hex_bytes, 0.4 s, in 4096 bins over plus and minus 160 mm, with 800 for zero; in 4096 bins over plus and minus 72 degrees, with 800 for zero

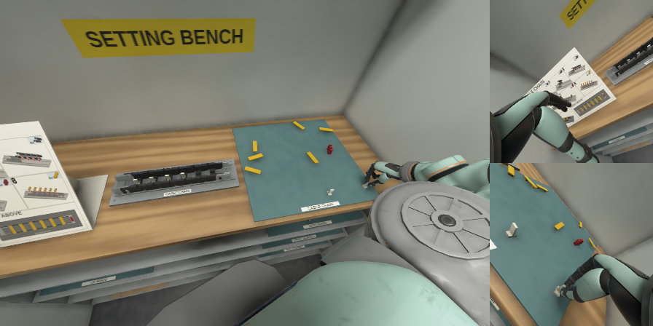R 437 500 330, 0 100 0, -31 0 95, 0, tips 13 33 105, 14 47 106, 6 36 62. L -436 275 7, 0 100 -1, 49 -1 -87, 81, tips 13 10 103, 18 -89 104, 3 -90 105. Base. Head -29 47. Camera 540, 3 78 62, 100 -4 0

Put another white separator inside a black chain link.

7FC8037AB800800800FF280C8467D48067B57D98008017D9800800800800800800000800800800800800800800800800800800800800800
